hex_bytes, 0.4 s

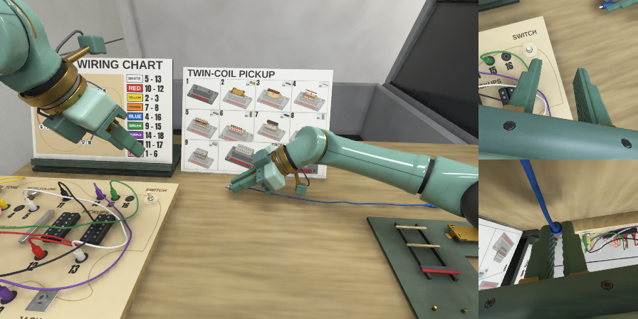R -7 378 446, -81 58 7, -5 6 -100, 10. L -192 205 346, 26 87 42, 85 0 -53, 35. Base. Head -12 34. Camera 418, 0 56 83, 100 0 0

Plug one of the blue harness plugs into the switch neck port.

6717F76C48208725FEFFF800800800800800800ADA800800800800800
